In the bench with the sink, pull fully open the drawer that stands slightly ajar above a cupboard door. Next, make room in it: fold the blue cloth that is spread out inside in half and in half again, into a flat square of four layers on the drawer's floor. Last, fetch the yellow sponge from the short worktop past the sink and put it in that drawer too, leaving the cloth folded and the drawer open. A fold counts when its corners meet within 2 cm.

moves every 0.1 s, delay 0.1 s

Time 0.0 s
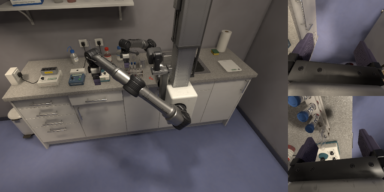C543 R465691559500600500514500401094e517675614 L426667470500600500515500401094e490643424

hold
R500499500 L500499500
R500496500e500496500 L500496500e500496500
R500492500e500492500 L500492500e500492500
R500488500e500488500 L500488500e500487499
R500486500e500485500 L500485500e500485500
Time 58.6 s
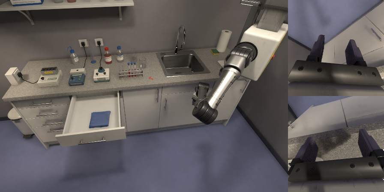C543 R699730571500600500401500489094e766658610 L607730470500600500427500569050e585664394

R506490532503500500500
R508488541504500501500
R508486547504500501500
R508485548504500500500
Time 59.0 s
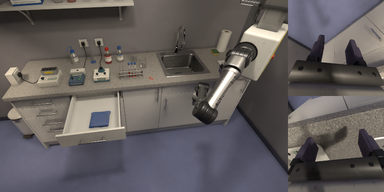C543 R702726585499600504401500489094e770648613 L607730470500600500427500569050e585664394

R508485549505500500500
R509485549505500501500
R509486549505500501500
R509488550505500501500
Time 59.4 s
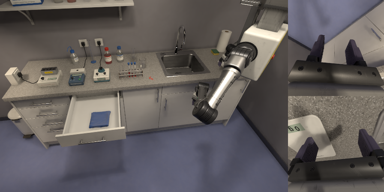C543 R705720605499599510401500489094e773633615 L607730470500600500427500569050e585664393

R509490550505500500500
R510492550505500500500
R509493550505500501500
R509495551505501501500
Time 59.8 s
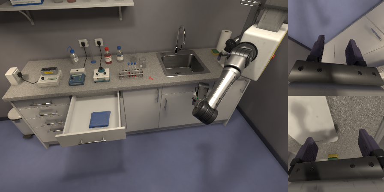C543 R709716626498598517401500489094e776623615 L607730470500600500427500569050e585664394

R509497551505500500500
R509499551505500500500
R509501550505500500500
R509502550506500501500
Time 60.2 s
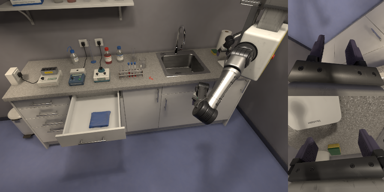C543 R713715650498597524401500490094e775621615 L607730470500600500427500569050e585664394

R509502550506500501500
R509503549505500501500
R508503543504500500500
R507502536504500500500
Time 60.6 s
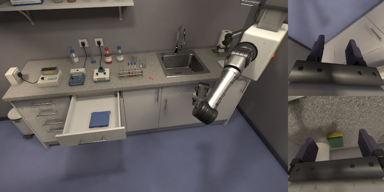C543 R716716667497595530401500490094e774625616 L607730470500600500427500569050e585664394

R505501526
R503501518502501500500
R501501509
R500500503501500500500
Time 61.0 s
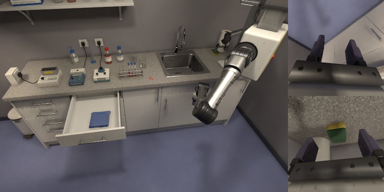C543 R718716678497594534400500490094e772629616 L607730470500600500427500569050e585664394

R500500500
hold
R500501501
R499503507
R499507515
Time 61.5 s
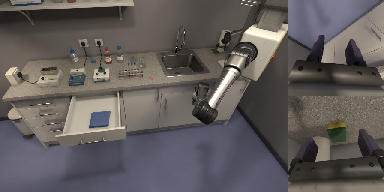C543 R718716678497594534401500490094e772629617 L607730470500600500427500569050e585664394

R499511526
R499515534500501500500
R498517537
R498518536e472527507
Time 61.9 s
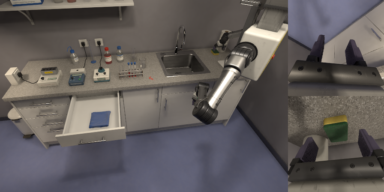C543 R718722691497594534400500491094e764641619 L607730470500600500427500569050e585664394

R499518529
R499518521501501500500
R500521511
R500522505
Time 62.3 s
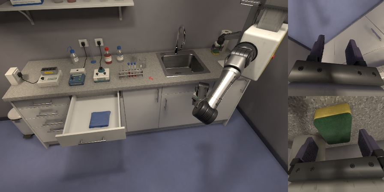C543 R717730701497594534400500491094e754650621 L607730470500600500427500569050e585664394

R500519501
R500514500
R501508500
hold
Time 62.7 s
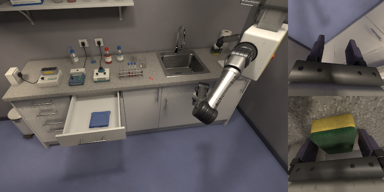C543 R717736701497594534400500491094e751654621 L607730470500600500427500569050e585664394

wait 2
R500500500500500500460
R500500500500500500460
R500500500500500500460
R500500500500500500460
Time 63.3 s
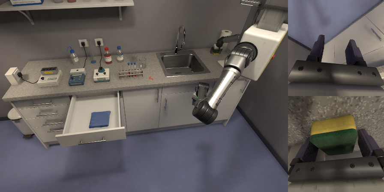C543 R717736701497594534400500491090e751654621 L607730470500600500427500569050e585664394

R500500500500500500464
hold
hold
hold
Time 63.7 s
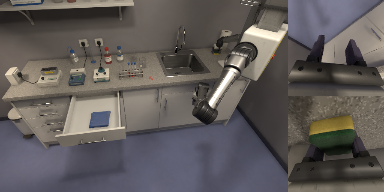C543 R717736701497594534400500491057e751654621 L607730470500600500427500569050e585664394

hold
hold
R500500500500500500495
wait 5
R500491500
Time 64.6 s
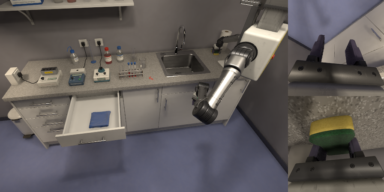C543 R717736701497594534400500491048e751654621 L607730470500600500427500569050e585664394

R499481499
R498468499
R494463495
R482467485500498500500
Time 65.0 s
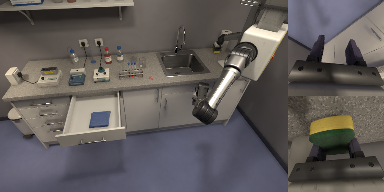C543 R716725700497594535400500492048e757647621 L607730470500600500427500569050e585664394

R471478475499497500500
R463491468499496500500
R460498466500496500500
R460501465500496500500
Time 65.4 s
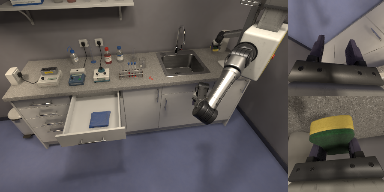C543 R705719690496594534401500487048e759644621 L607730470500600500427500569050e585664394

R460501465499496501500
R461501466499496501500
R461501466500496500500e489507503
R460501466500497500500e486510503
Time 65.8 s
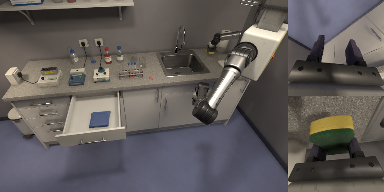C543 R686719674493594534402500481048e756647621 L607730470500600500427500569050e585664394

R460500466500497500500
R461501465500496500500
R462501465500496500500
R462501463500496500500
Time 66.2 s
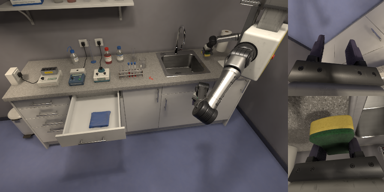C543 R670720660492594534403500476048e749653622 L607730470500600500427500569050e585664394

R464500462500496500500
R467501460499496500500
R469501458499496500500e479515499
R471501456500496500500e480514498
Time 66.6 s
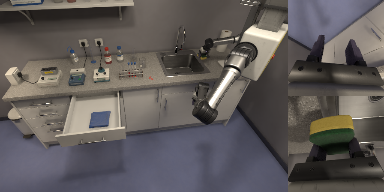C543 R658720645490594533404500472048e743659621 L607730470500600500427500569050e585664394

R474500454500495500500
R479501452500495500500
R483502451500495500500
R487501450500496500500
